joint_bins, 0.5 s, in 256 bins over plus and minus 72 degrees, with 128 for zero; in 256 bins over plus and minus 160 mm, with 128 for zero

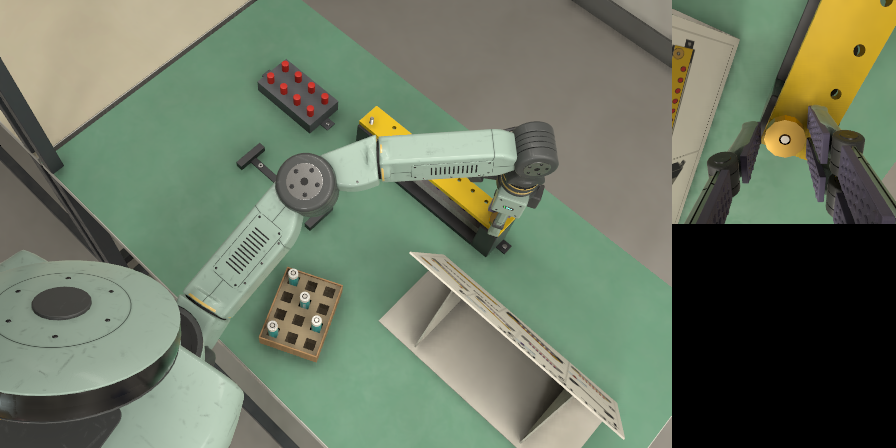R joints 3 111 94 55 70 98 -159, 777 -334 125, 0 0 -100, 98 19 0, 35. Torso joints 613. Base. Camera 76 -358 1367, 38 20 -90, 52 -85 3

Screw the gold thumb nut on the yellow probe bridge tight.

128 125 122 128 134 131 231 1 128 128 128 128
